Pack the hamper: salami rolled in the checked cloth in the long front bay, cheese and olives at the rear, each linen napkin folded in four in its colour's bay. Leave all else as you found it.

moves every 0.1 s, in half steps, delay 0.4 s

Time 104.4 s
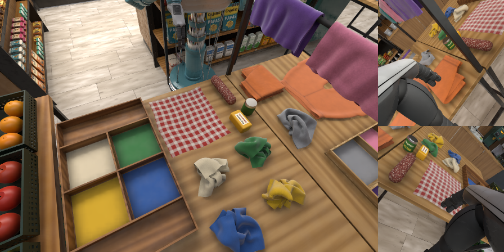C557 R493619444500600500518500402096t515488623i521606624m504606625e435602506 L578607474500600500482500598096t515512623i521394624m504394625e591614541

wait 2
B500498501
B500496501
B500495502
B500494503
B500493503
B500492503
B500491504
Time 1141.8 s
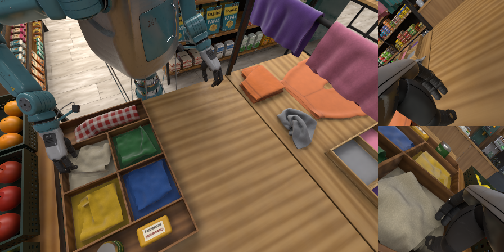C557 R402653303503599490529490405032t515524624i521570625m504570625e353568376 L528635391507600494430509571031t515476624i521430625m504430625e509628473

hold
R499506498t501503500i500498500
R499502498t500498501
Rt500496502i500501501m500500501
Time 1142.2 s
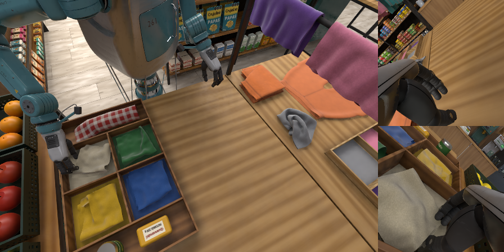C557 R403654303503599490529490405029t515525623i521569625m504570625e353569375 L528635391507600493430509571031t515476624i521430625m504430625e509628473

Rt500495502i500502501
hold
Ri501500500m500499500
Rt499496501
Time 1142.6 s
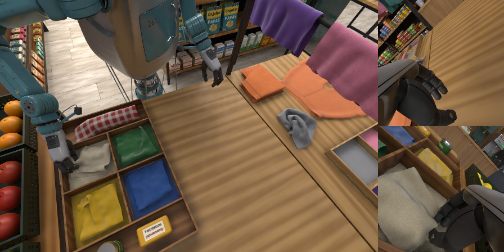C557 R403655302503599490529490405018t516533623i521565625m504567625e353569375 L528635391506600494430509571031t515476624i521430625m504430625e509628473

Rt499495501
Ri499500500
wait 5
Ri500501500
hold
hold
R498504501500498500500
R499502498500494500500
R498502496500490500500
R498504496500490500500
R498504496500490500500
R500502496500490500500t499497501
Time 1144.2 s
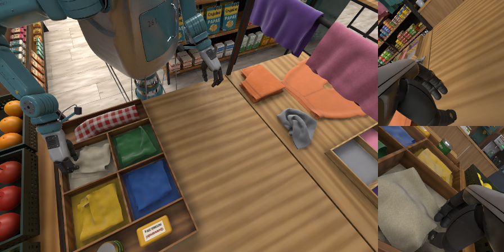C557 R403654302503599490530490405019t515532623i521566625m504566625e353568375 L528635391506600493430509571031t515476624i521430625m504430625e509628473

R499502494500490500500
R499502494500490500500
R500504496500488500500
R500502496500488500500
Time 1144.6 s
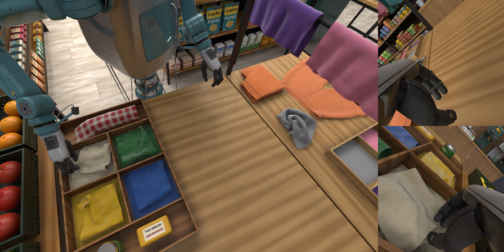C557 R403654302504599490537489408021t516530623i521566625m504566625e353565371 L528635391506600493430509571031t515476624i521430625m504430625e509628473

R499502494498490501500
R499502494498490501500
R500502496500490500500
R499502494500490500500
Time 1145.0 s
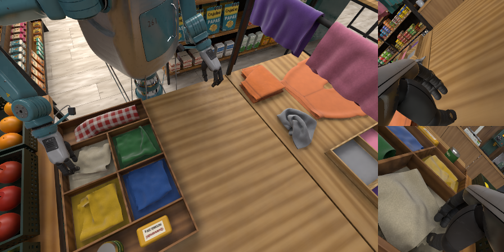C557 R403654301505599491544490411023t516528624i521566625m504566625e353562368 L528635391507600493430509571031t515476624i521430625m504430625e509628473

R499502494500488500500
R500502496500488500500
R500500496500492500500
R499500498500496500500
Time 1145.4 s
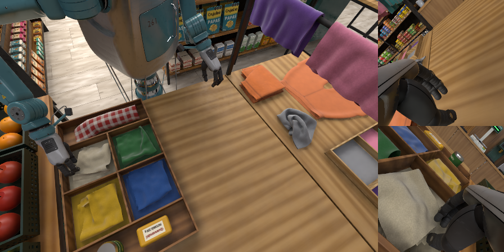C557 R403654300505599491550490414023t516528624i521566625m504566625e353561366 L528635391507600493430509571031t515476624i521430625m504430625e509628473

R500502500
hold
hold
R499502498501502502500
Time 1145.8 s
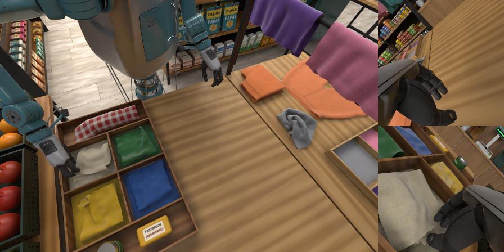C557 R403654299506599492556490418023t515528624i521566625m504566625e354558362 L528635391507600494430509571031t515476624i521430625m504430625e509628473

R499502498505506504500
R502502499506506503500
hold
hold
hold
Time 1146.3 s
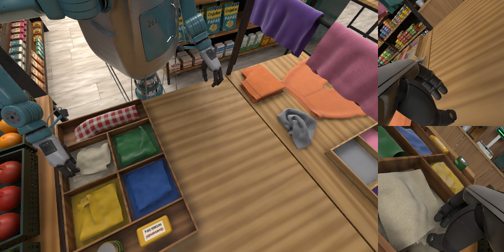C557 R403654299505600492556491418023t515528624i521566625m504566625e354558361 L528635391507600493430509571031t515476624i521430625m504430625e509628473

hold
hold
R499502498500502500500t500499500m500501500
R501502497501506502500t500494501i500505501m500505501
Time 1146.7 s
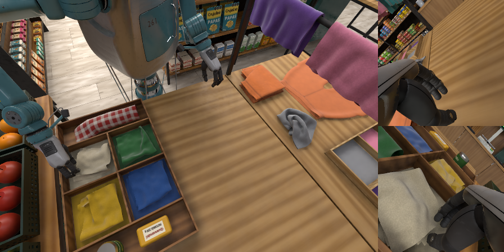C557 R403654299504600494554493416023t515528624i521566625m504566625e355557360 L528635391507600494430509571031t515476624i521430625m504430625e509628473

R500500496503510501500t500489501i500510501m500510501
R502500495503510501500t500488500i500511500m500511500
R501502497501508502500t500489500
Rt501492500
Rt501494500
hold
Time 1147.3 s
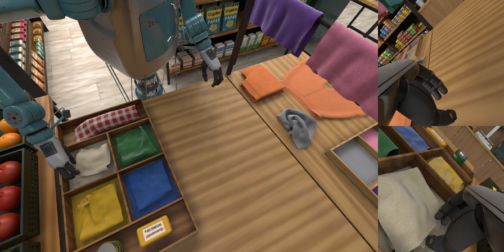C557 R403654298503600496550495414036t515522625i521573626m504573626e355557360 L528635391506600494430509571031t515476624i521430625m504430625e509628473

hold
hold
hold
R499502498t500499500
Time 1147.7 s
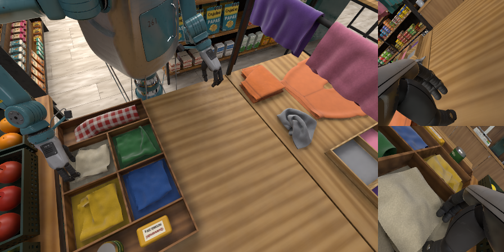C557 R403654298502600496548495412050t515513624i521578625m504578625e355558360 L528635391507600494430509571031t515476624i521430625m504430625e509628473

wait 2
Rt499500500
Rt499501501
R500500500
R500494500t499501501
R500486500t499501500
R500476500t500501500
R500470500
R502466499
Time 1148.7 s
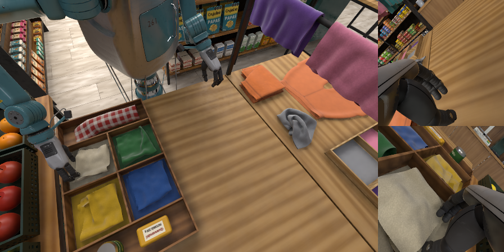C557 R403654298502600496548496412050t515514625i521578625m504578625e355557359 L528635391507600494430509571031t515476624i521430625m504430625e509628473

R500466500
R501466502
R503464501
R503464501503500501500
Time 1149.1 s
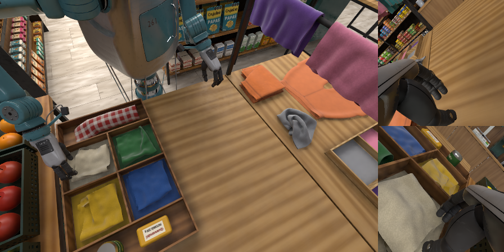C557 R403648298502600496548495412049t515515625i521578625m504578625e355552360 L528635391507600494430509571031t515476624i521430625m504430625e509628473

R502466499505500502500
R504468500508498503500
R504466500509498504500
R504466500510498506500
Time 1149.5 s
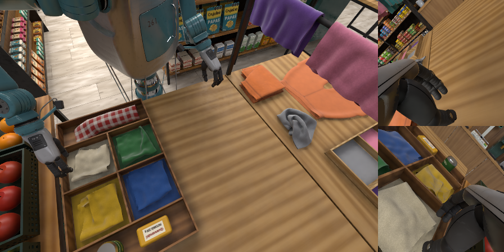C557 R404640298501600496548496412049t515515625i521578625m504578625e356543360 L528635391507600494430509571031t515476624i521430625m504430625e509628473

R505466502510498506500
R507468501509498504500
R507466501509498504500
R507466501510498506500
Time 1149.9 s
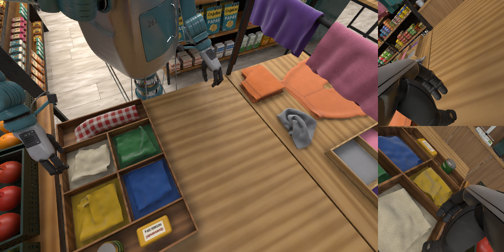C557 R404633298498600503549503413049t515515625i521578625m504578625e361530354 L528635391507600494430509571031t515476624i521430625m504430625e509628473

R508466503510498506500
R508468503509500504500
R508468503509500504500
R507474501509498504500
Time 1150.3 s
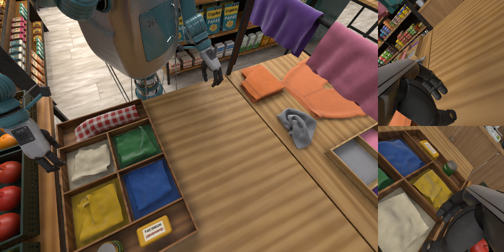C557 R406625299494599510550512414049t515515625i521578625m504578625e370517348 L528635391507600494430509571031t515476624i521430625m504430625e509628473

R505482502506498503500
R503490501
hold
hold
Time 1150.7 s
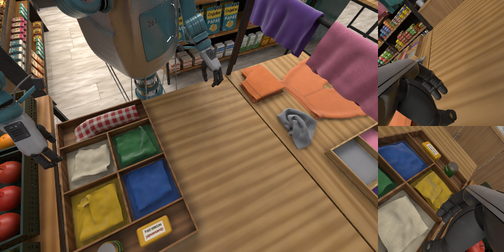C557 R407619300491598516550518415049t515515625i521578625m504578625e380507345 L528635391507600494430509571031t515476624i521430625m504430625e509628473

hold
hold
R501500497
R505496488496502500500
R509492477490504503500
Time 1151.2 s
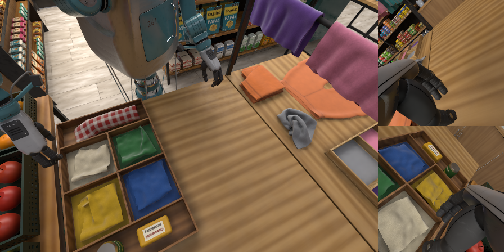C557 R408617300490598518550520416049t515515625i521578625m504578625e387503343 L528635391506600494430509571031t515476624i521430625m504430625e509628473

R513486468487506505500e472514512
R516480462485510506500e464520517
R517474464487512505500e455528521
R518468470489512506500e449536524
R518462479495510507500e448542525
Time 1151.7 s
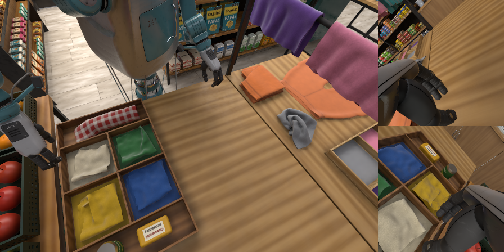C557 R409616296489598513548517414049t515515625i521578625m504578625e384504344 L528635391506600494430509571031t515476624i521430625m504430625e509628473

R520458494501508506500e448548522
R522456511507504505500e450554521
R521452527514500506500e456558519
R521452541520494503500e461560516
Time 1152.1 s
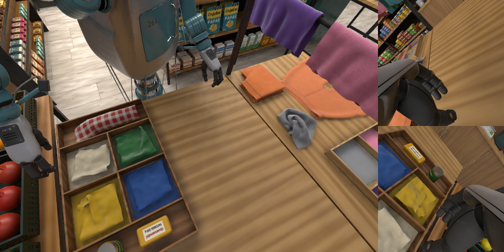C557 R413610289485599506540511409049t515515625i521578625m504578625e374512349 L528635391506600494430509571031t515476624i521430625m504430625e509628473

R520452551522488502500e465560511
R516452557523482501500e472556508
R510454558523478501500e479552504
R506460555521476501500e485546501
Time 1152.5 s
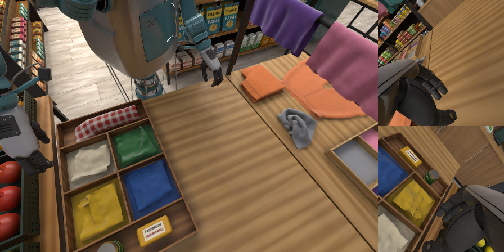C557 R417600293482597513538519409049t515515625i521578625m504578625e364524353 L528635391506600494430509571031t515476624i521430625m504430625e509628473

R502466546518478500500e488538502
R501474536513482500500e493528499
R500484522509488500500e496518497
R499494512e499508498
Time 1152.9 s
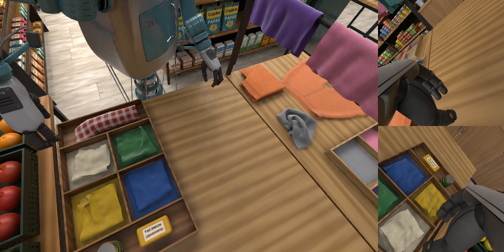C557 R420591304479595524548532418049t515515625i521578625m504578625e360533355 L528635391506600494430509571031t515476624i521430625m504430625e509628473

hold
R500500500
hold
hold
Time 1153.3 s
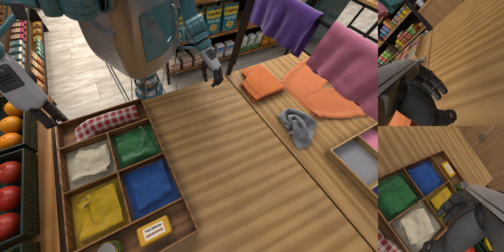C557 R420585312475592530559539429049t515515625i521578625m504578625e358539355 L528635391507600493430509571031t515476624i521430625m504430625e509628473

R498498501t500495499i500505500m500506500 L498494501t500506500i500494500m500494500
R499496503500498500500t500489499i500511500m500511500 L496490502t500511500i500489500m500488500
R500494504501498502500t500485500i500516500m500515500 L494484505t500516500i500485500m500484500
R501492506t500483500i500516500m500517500 L492478506t500518500i500483500m500483500
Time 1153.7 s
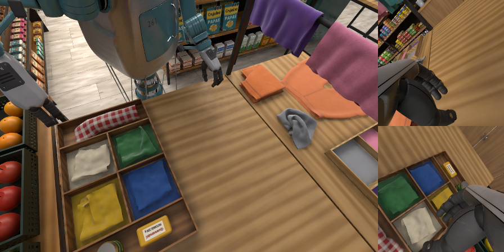C557 R420585312475592530559539429049t515515625i521578625m504578625e358539355 L528635391506600494430509571031t515476624i521430625m504430625e509628473

R499492507501498502500t500483499i500516499m500517500 L492476506t500518500i500483500m500483500
R499490507 L491476505t501515500i500484500m500483500
R499490507503498501500i500505499 L491476505t500514499i500489500m500486500
R499492507503498501500 L494476505i500492499
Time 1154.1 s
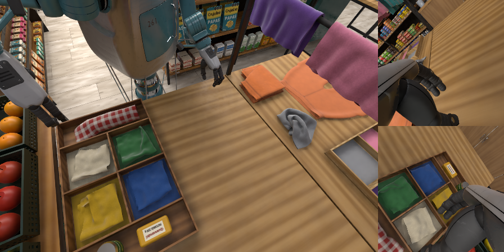C557 R420584313474592530559540430075t515502625i521592626m504592625e358539355 L527632391507600493430509571058t515489624i521417626m504416625e509628472

R499492507501498502500 L494478505
R499490507501498502500 L492478506
R500492504 L493482504
R501496502 L495486503
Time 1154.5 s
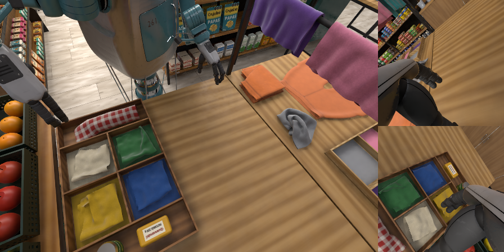C557 R420582315473591531560541431096t515489623i521605624m504605625e358539355 L526628392507600493430509571095t515508624i521398625m504397626e508627470

R501498502501500502500
L500498500
hold
hold
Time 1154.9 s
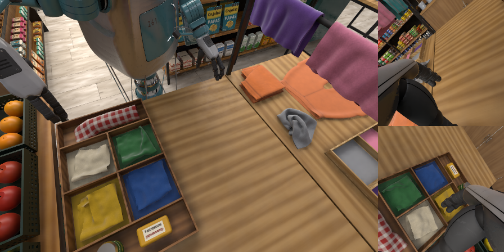C557 R420580316472591531560542432096t515488623i521606624m504606625e358538355 L524623394506600493430509571096t515512623i521395624m504394626e508627467

hold
hold
hold
hold
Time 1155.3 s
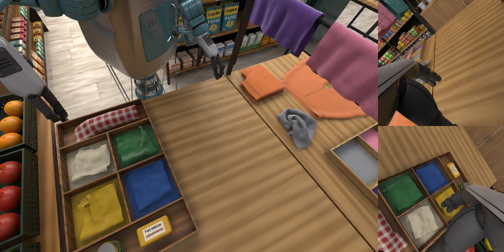C557 R420580316472591532560542432096t515488623i521606624m504606625e358538355 L524622394507600494430509571096t515512623i521395624m504394626e509627467

hold
hold
hold
hold
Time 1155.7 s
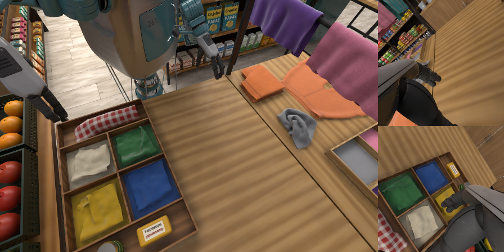C557 R420580316472591532560543432096t515488623i521606624m504606625e358538355 L524622394507600494430509571096t515512623i521395624m504394626e509627467

hold
hold
hold
hold
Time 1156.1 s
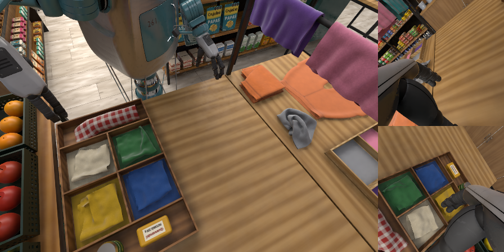C557 R420580316472591532560543432096t515488623i521606624m504606625e358538355 L524622394507600494430509571096t515512623i521395624m504394626e509627467

done
